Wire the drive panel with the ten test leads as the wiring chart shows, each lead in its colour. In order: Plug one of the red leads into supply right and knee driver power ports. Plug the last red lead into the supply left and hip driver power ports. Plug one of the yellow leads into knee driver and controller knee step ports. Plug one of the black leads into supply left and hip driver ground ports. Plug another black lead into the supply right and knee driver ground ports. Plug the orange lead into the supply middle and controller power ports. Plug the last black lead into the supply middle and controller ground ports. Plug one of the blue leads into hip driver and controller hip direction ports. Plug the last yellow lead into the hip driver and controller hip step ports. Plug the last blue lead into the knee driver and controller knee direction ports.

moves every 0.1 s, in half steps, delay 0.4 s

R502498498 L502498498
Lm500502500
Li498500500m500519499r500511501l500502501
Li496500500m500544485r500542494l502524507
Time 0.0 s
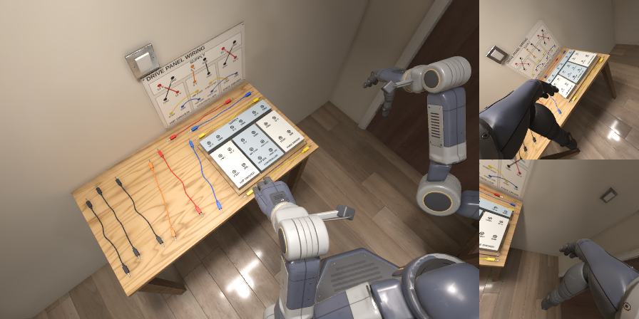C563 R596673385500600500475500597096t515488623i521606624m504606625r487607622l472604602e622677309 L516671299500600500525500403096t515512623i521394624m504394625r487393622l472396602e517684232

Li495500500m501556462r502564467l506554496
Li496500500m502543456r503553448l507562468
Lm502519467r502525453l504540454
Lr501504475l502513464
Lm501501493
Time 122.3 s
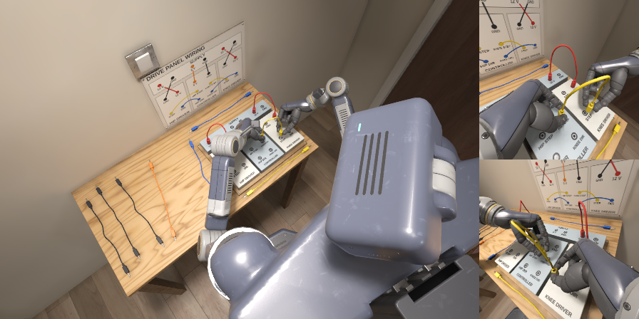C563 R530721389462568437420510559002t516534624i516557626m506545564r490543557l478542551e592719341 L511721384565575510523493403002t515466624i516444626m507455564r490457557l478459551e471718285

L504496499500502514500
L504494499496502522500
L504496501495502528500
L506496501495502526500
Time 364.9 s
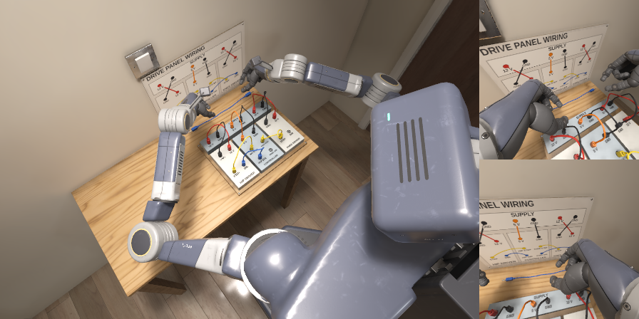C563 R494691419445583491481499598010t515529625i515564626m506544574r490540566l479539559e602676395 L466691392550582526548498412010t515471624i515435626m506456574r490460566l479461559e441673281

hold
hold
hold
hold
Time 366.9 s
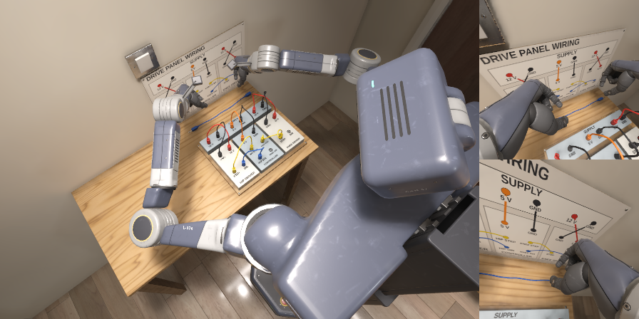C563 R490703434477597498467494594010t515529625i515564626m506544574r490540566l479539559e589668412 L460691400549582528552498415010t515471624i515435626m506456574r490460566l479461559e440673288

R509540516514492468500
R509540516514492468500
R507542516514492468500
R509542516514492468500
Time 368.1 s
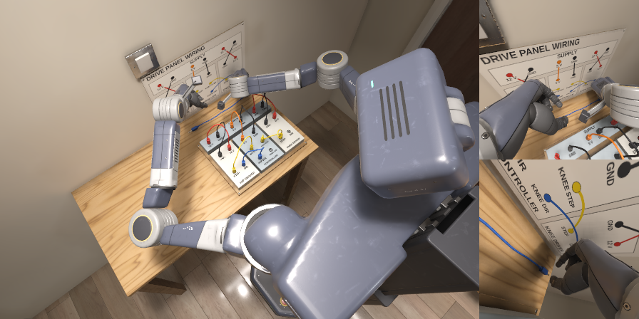C563 R498731447547583530446499584010t515529625i515564626m506544574r490540566l479539559e565667407 L460691400549582528552498415010t515471624i515435626m506456574r490460566l479461559e440673288

hold
hold
hold
R500500498
hold
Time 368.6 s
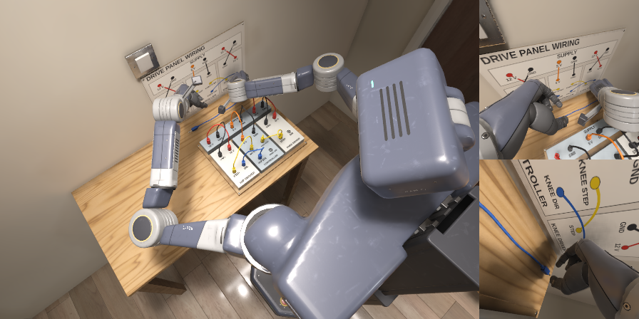C563 R498733448550580533445500583010t515529625i515564626m506544574r490540566l479539559e563668406 L460691400549582528552498415010t515471624i515435626m506456574r490460566l479461559e440673288

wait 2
R502506498500496500500e498496500
R504514499500492500500
R504522499500490500500
R504528499498490500500t500505500i500495500
R504524501500494500500
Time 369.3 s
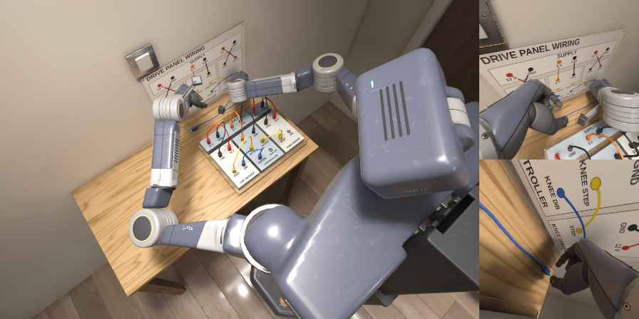C563 R498733448550580533445500583010t515529625i515564626m506544574r490540566l479539559e563668406 L460691400549582528552498415010t515471624i515435626m506456574r490460566l479461559e440673288

R504516501t500505500i501494500
R502510498t500505500i501494500
Rt500505500i501494500
Rt500502499i500498499
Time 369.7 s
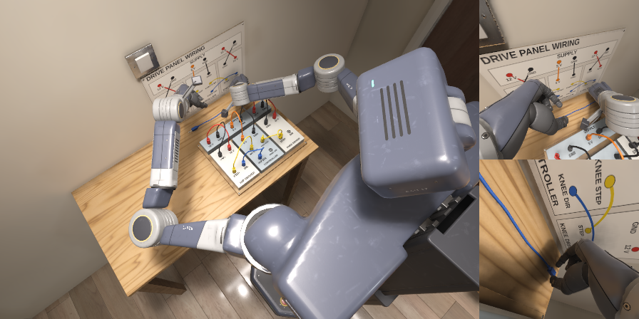C563 R498738448548580536439501579009t515530625i515564626m506544574r490540566l479539559e565669406 L460691400549582528552498415010t515471624i515435626m506456574r490460566l479461559e440673288

Rt501507497i502492497m500500499r500500499l500500499
Rt502514495i503486494m500500497r500500497l501500497
Rt502517494i503481493
R503500496m500500497r500500497
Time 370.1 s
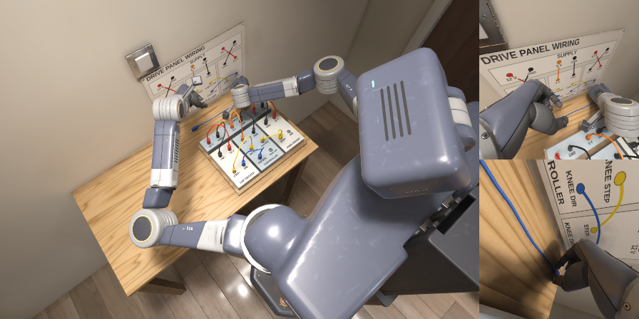C563 R498740448548580537439500579002t515534625i516559626m506543574r490540566l479539559e565670406 L460691400549582528552498415010t515471624i515435626m506456574r490460566l479461559e440673288

R503494496498500502500i503482493m500500497r500500497l501500498
R503484496495500505500m500500497l500500498
R500476498492500509500t501511496i502488495m500500497r500500497l500500498
R501480496487500516500t500507498i501492497m500500497r500500497l500500498 L502502500500500502500
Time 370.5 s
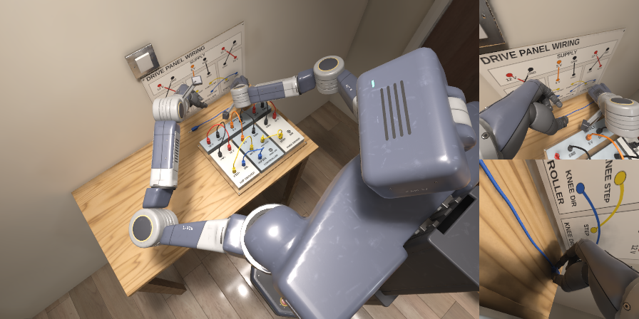C563 R498740448548580537439500579000t515536624i516558626m506544572r490540563l479539557e565670406 L460691400549582528552498415010t515471624i515435626m506456574r490460566l479461559e440673288

R500486498482500523500m500500497l500501498 L500508500497500506500
R498490498479500527500m500500497r500501498e540496513 L495520503491498515500
R498490498479500529500t501508498m500500497l500501499e541500511 L493532507486498522500
R498490498479500529500 L490542510483498525500
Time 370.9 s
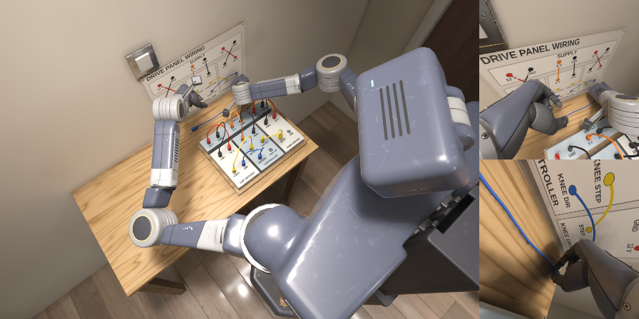C563 R498738448546582535438500579000t515536624i516557626m506544569r490540561l479539555e567669407 L460691400549582528552498415010t515471624i515435626m506456574r490460566l479461559e440673288

R501492496477500528500m500501498r499501499l500501499 L488546510481496529500
R501494496479500529500 L488548510480496531500
R499494496479500529500 L488546510480496531500
R499494496479500529500i501493498r500502499 L488548508481496529500e512480545
